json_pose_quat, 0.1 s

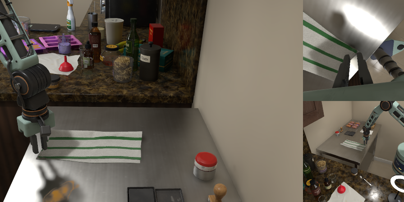R 324 -452 18, 0 0 -100, -100 5 0, 16. Camera -46 -1138 576, 70 55 -45, 64 -77 6
{"arm": {"position": [0.324, -0.452, 0.018], "rotation": [0.001, -0.688, 0.725, 0.000], "gripper": 0.016}}

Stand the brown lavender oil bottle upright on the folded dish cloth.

{"arm": {"position": [0.320, -0.451, 0.042], "gripper": 0.024}}
